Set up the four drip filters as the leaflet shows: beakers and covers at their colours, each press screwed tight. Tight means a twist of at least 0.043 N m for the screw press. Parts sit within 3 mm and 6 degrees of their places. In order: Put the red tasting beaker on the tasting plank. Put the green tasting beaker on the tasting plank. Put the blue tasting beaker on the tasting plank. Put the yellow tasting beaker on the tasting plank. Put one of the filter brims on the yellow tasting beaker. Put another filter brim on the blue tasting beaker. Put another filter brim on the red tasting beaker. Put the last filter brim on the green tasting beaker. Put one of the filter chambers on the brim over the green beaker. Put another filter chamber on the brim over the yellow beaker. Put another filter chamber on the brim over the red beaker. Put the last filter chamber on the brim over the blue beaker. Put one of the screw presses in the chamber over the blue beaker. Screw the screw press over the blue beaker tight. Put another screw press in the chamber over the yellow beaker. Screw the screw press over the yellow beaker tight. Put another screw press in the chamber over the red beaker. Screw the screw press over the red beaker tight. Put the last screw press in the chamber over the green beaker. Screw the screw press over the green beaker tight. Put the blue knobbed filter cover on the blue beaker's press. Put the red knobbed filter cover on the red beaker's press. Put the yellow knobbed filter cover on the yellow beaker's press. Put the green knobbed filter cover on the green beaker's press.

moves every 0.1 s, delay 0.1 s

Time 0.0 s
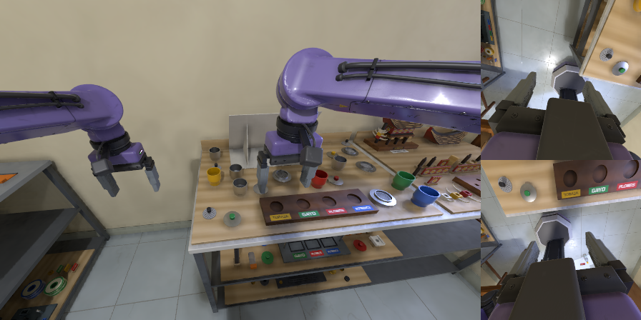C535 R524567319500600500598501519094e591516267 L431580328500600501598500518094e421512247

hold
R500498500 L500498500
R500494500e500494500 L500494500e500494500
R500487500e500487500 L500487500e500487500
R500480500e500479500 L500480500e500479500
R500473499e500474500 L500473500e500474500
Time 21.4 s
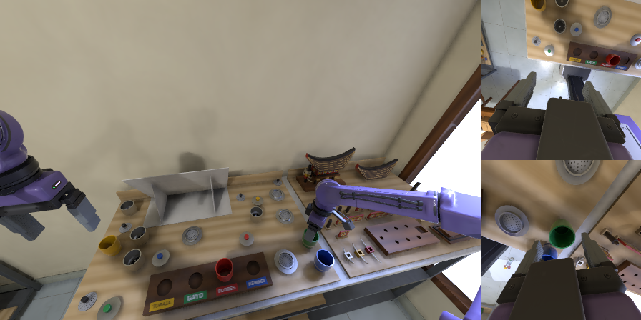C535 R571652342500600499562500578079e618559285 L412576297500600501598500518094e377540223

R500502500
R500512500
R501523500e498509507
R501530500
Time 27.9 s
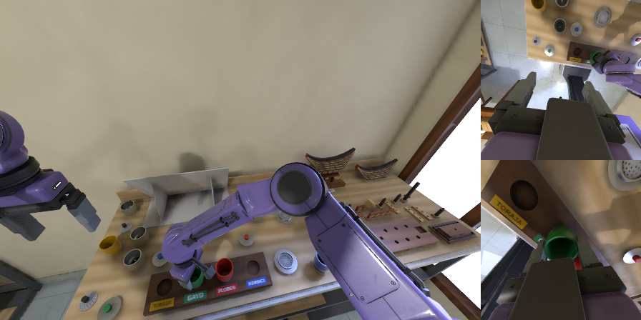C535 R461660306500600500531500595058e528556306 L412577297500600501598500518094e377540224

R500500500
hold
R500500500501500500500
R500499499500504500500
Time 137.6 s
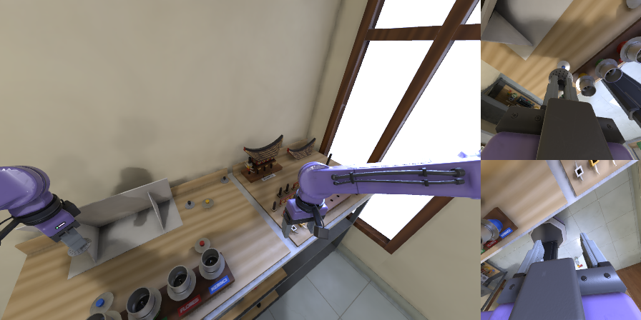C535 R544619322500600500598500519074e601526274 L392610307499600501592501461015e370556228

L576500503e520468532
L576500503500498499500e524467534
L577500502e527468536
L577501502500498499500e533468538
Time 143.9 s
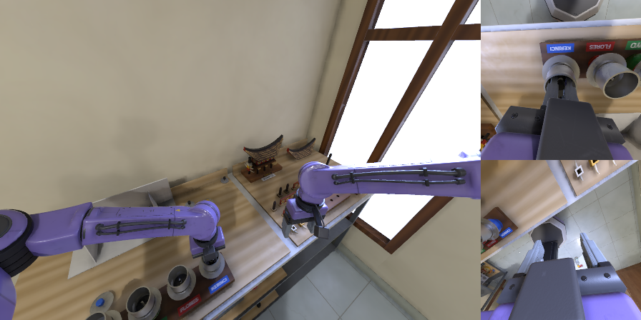C535 R544619322500600500598500519074e601526274 L476645316500600499403499477015e402566284

L499505501499577500500e493526499
L499505501499577500500
L499505501500577500500
L499504501500577500500e496521499
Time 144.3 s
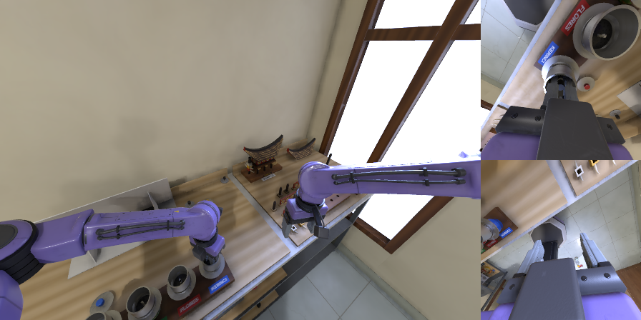C535 R544619322500600500598500519074e601526274 L477645316499600499418500557015e400573284

L500502501500576500500e496521498
L500502501500562500500
L500502501500540500500
hold
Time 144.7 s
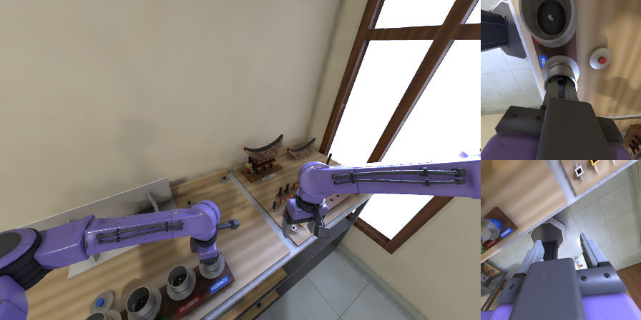C535 R544619322500600500598500519074e602526274 L477644315499600500484500599015e399579283

hold
hold
hold
L500500500500500500500
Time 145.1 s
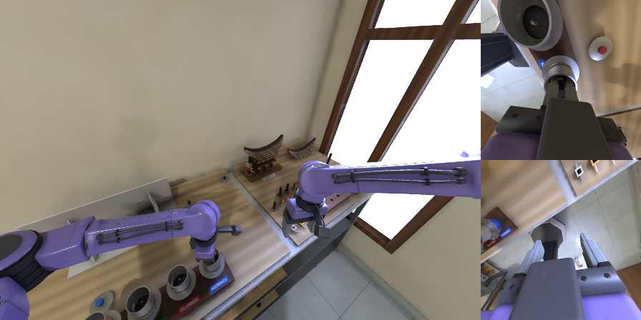C535 R544618322500600500598500519074e602526274 L477644314499600500501500600015e399579283

hold
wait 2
L500500500500500500515
L500500500500500500507
L500500500500497500500
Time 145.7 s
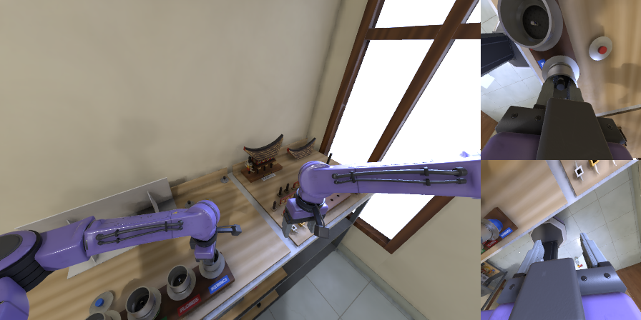C535 R544618322500600500598500519074e602526274 L477644314499600500501500600027e399579282

L500500500500479500500
L500501499500456500500e502489501
L500501499501437500500
L500501499500427500500e503481501
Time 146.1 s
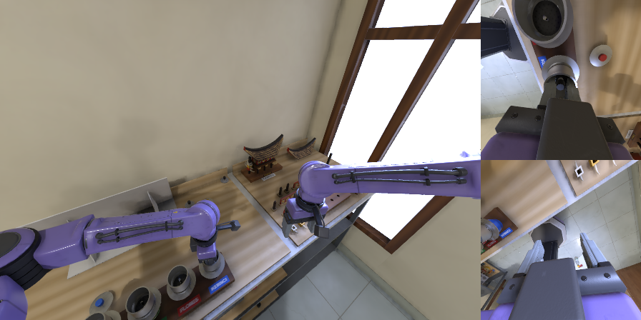C535 R544618322500600500598500519074e602526273 L477644314499600500474500597022e399577283

L500499500500424500500
L500499500500423499500e505481501
L500500500500423500500
L500500500500423500500e507480501
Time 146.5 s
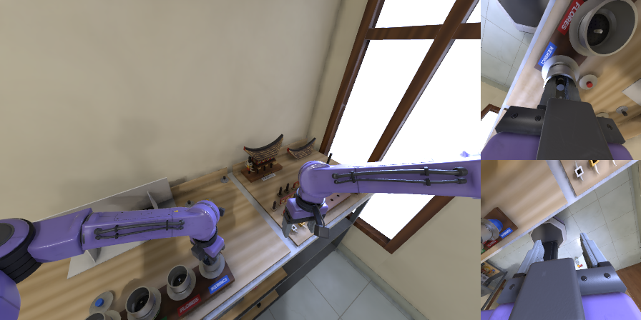C535 R544618322500600500598500519074e602526273 L477644315499600499411500546022e401571283

L500500500500423500500
L500500500500422500500e508478500
L500500500500422500500
L500500500500423500500e509478499
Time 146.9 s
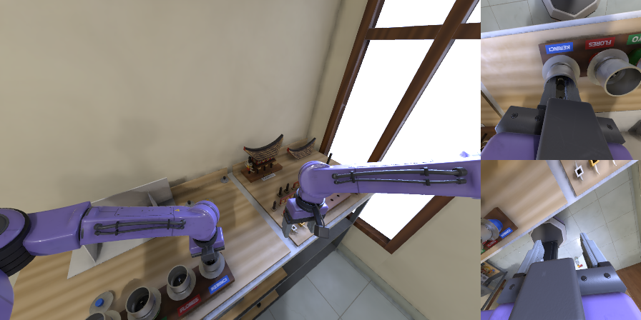C535 R544618322500600500598500519074e601526274 L476644315500600499407500464022e403564283

L500499500500423500500
L499499500500423500500e511476498
L500499500500423500500
L499500500500423500500e514475497
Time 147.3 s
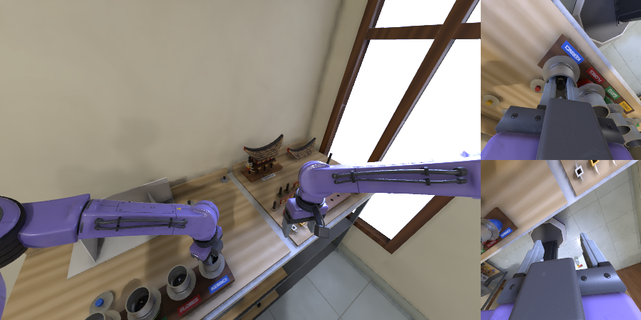C535 R544618322500600500598500519074e602526273 L475644314501600500466500406022e406556283

L500500500500423500500
L500500500500423499500e517475496
L500500500500423499500
L500500500500423500500e521474495
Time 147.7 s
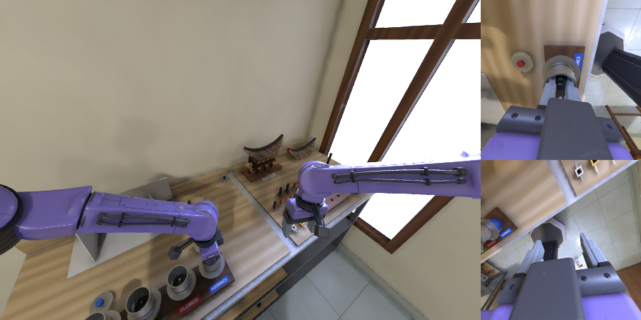C535 R544618322500600500598500519074e601526273 L475644313501600501548500412022e411548282

L500500500500423500500
L500499500500423500500e527474493
L500499501500423499500
L499499500500423499500
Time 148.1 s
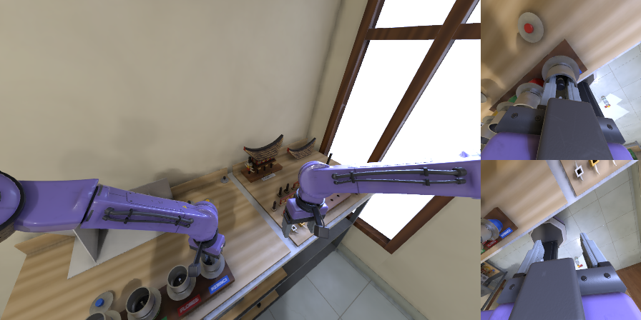C535 R544619322500600500598500519074e601526274 L476645313500600502598500478022e419540280

L499500500500423499500e533476489
L499500500500423500500
L500500500500423500500e535482488
L500500500500423500500
